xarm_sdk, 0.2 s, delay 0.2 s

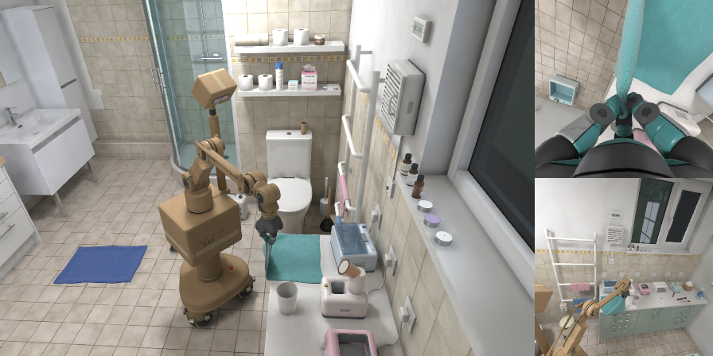R 706 -49 205, 2 -2 -100, 76 65 0, 2, tips 0 -9 119, 12 7 121, -10 6 120. Camera 1515 -714 1164, -65 54 -54, 65 76 -4
arm.set_servo_cartesian([705.9, -48.8, 204.7, 180.0, 1.6, 130.2])
arm.set_gripper_position(13)
arm.move_thumb(0.0, -9.4, 119.1)
arm.move_index(11.8, 6.8, 121.2)
arm.move_middle(-9.7, 5.6, 120.0)

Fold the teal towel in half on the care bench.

arm.set_servo_cartesian([770.1, 2.1, 171.9, 179.6, 4.9, 131.1])
arm.set_gripper_position(59)
arm.move_thumb(0.0, 11.6, 101.9)
arm.move_index(-14.6, -8.1, 94.8)
arm.move_middle(14.1, -8.3, 95.2)
